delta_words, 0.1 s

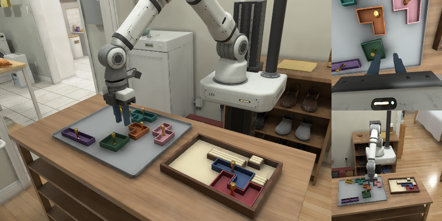R -176 402 739, 0 100 -1, 78 -1 -63, 32. Base. Camera 1378, -3 45 89, 100 6 0

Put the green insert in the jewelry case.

R left 31 down 6 away 16 ccw 6
